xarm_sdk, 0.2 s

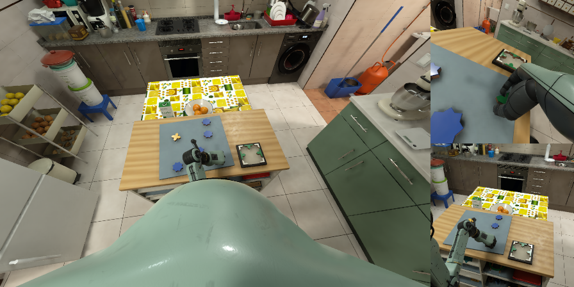R 510 -12 34, 26 2 -97, 15 -99 1, 19, tips 19 30 149, 20 83 150, 8 52 90, -13 48 80. Camera 100 -1 847, 54 -1 -84, -2 -100 0
arm.set_servo_cartesian([510.2, -12.2, 34.5, 179.1, -14.9, 8.6])
arm.set_gripper_position(137)
arm.move_thumb(19.4, 29.7, 148.8)
arm.move_index(20.3, 82.6, 150.2)
arm.move_middle(8.2, 52.2, 89.7)
arm.move_ring(-13.4, 48.2, 79.5)

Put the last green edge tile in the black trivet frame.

arm.set_servo_cartesian([510.2, -13.2, 33.4, 179.1, -14.9, 8.6])
arm.set_gripper_position(88)
arm.move_thumb(19.4, 35.7, 148.8)
arm.move_index(20.3, 76.5, 150.2)
arm.move_middle(8.2, 52.2, 89.8)
arm.move_ring(-13.4, 48.2, 79.6)
